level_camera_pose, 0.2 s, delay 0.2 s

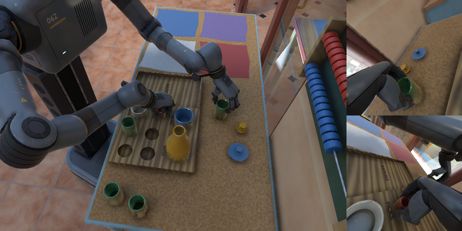R -44 783 586, 0 100 2, 84 -1 54, 26, tips 17 24 123, 25 67 124, 6 65 124, -14 43 56. L 202 767 604, -1 100 1, -79 -1 61, 43, tips 17 -16 124, 26 -78 125, 6 -74 124, -14 -43 56. Base. Camera 836, 0 81 59, 100 0 0
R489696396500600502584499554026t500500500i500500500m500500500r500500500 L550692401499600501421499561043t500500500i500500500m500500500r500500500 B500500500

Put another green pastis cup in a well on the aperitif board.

R489696396500600502584499554028t500499500i500501500m500501500 L550692401499600501421499561029t502481497i499510499m500509497
